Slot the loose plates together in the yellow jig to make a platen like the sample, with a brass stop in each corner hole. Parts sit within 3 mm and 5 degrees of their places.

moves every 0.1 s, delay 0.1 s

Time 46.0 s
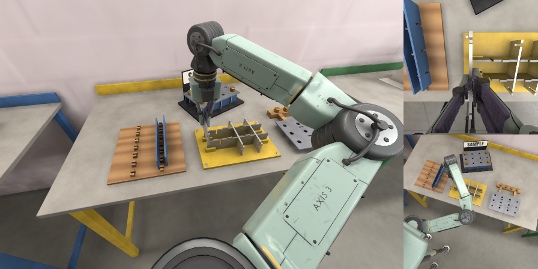C543 R506584361500600500598500520004e567548299

R531511502e513502483
R515515501e508507492
R503511500
R500504500
hold
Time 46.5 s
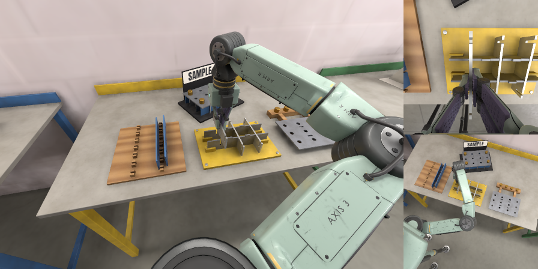C543 R515590362500600500598500520004e571549294

hold
R499501501
R499503501500500501500
R500506500
R500507499
R500509499
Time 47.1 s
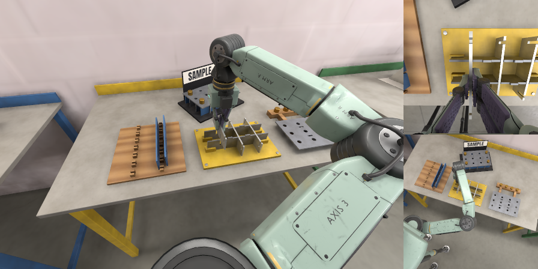C543 R515592362499600500598500520004e572551294

R500511500
R500512500
R500511500
R500509500
R500509500
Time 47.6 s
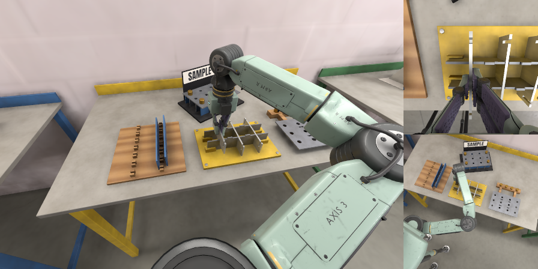C543 R515598362500600500598500520004e573553294

R500510500
R500512500
R500510500
R500508499
R500505499
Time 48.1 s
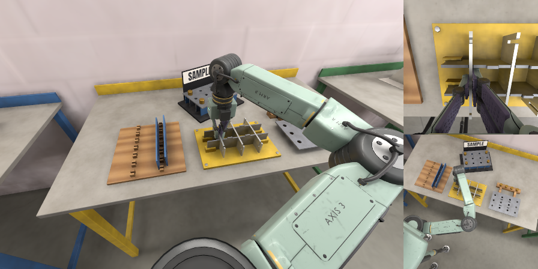C543 R515603362500600500598500520004e574556294

R500502500
hold
R500500500500500500500
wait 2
R500501500500500500510
R500501500500500500509
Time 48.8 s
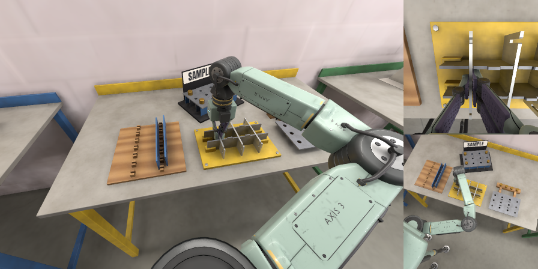C543 R515604362500600500598500520006e574556295

hold
hold
R500494500
R500484500
R495473499
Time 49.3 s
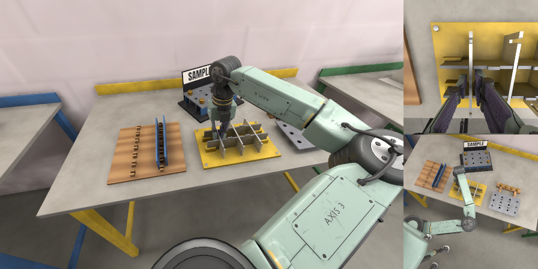C543 R515602362500600500598500520015e573555294

R487466498
R474471496500499499503
R460485494
R450497492
R448502492
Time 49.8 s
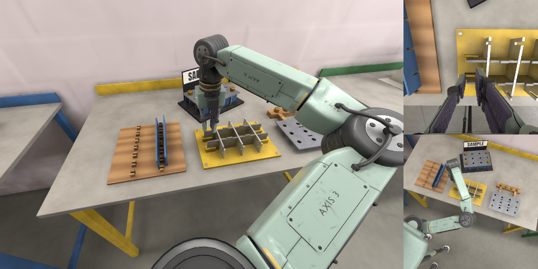C543 R500591360501600500598499520018e566547301

R448503492
R448502492
R447502492
R447502492e470497525
R451502493
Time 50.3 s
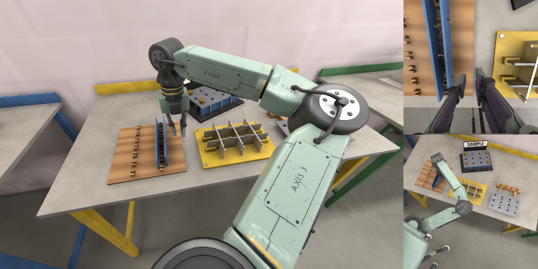C543 R473592356501600500598499520018e551543313

R457502494
R467501495
R478501496500499501500
R489501498
hold
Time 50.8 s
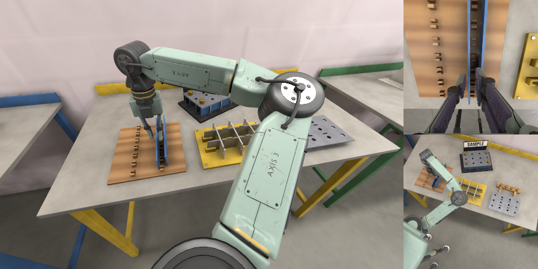C543 R457593353500600500598500521018e541542320

R499500500
hold
hold
R500509500
R500519500
R500525500
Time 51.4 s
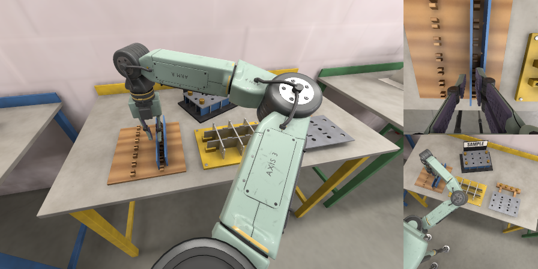C543 R457597353500600500598500521018e541544321

R500524500
R500518500
R500511500
R500505501
hold
